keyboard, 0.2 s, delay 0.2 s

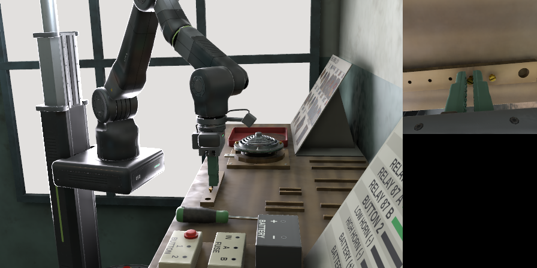R 16 347 996, 0 100 0, -16 0 -99, 8. Base. Camera 378, -1 23 97, 100 4 0

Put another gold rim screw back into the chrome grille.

> r2 w1 x8
